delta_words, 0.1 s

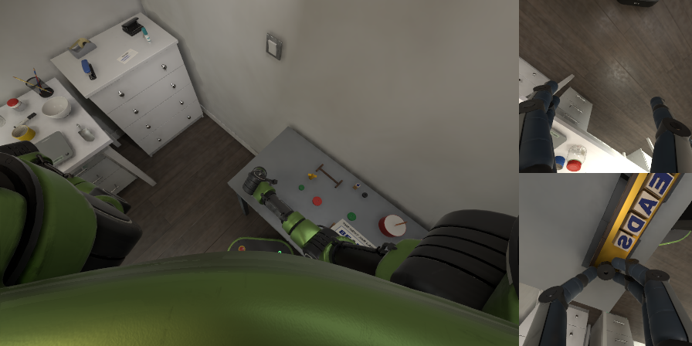R -2 961 337, 0 100 0, -21 0 -98, 19, tips 0 -19 146, 12 17 147, -12 16 147. L -720 767 215, 0 100 0, -8 0 -100, 126, tips 0 75 145, 12 -74 147, -12 -74 147. Base. Camera 1029, 0 92 39, 100 0 0

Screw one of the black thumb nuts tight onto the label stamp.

R down 1 cw 19 close 17t500511495i500491496m500489496 L right 0 tipaway 0 B500500500
